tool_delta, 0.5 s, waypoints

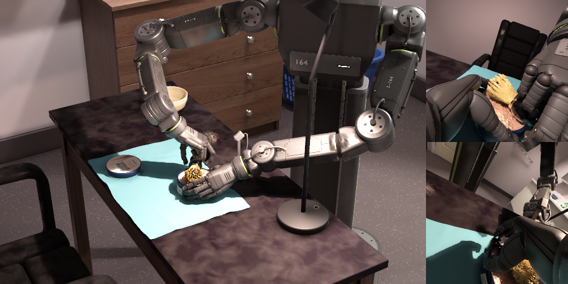R -57 1042 1680, 0 100 4, 100 0 1, 45, tips 13 10 104, 20 68 105, 5 68 105, -8 34 55, -18 32 49. L -55 1068 1616, -71 52 48, 56 0 83, 81, tips 13 14 101, 17 -92 103, 4 -91 105, -10 -88 102, -24 -84 87. Camera 1104, -1 51 86, 100 1 0

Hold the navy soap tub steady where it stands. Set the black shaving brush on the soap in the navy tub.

R534500434500500500501t500500500i500500500m500500500r500500500l500500500 L500500501500500500497t497493501i499509503m501504501r500504501l500500500
